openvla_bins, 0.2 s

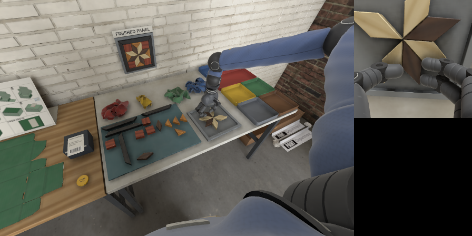R 197 -32 983, 1 67 75, -89 34 -30, 28, tips 0 -28 160, 15 23 161, -15 23 161. Camera 1538, 0 -67 -74

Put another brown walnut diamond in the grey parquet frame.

128 128 128 128 128 128 62 128 126 128 128 130 128 128 130 128
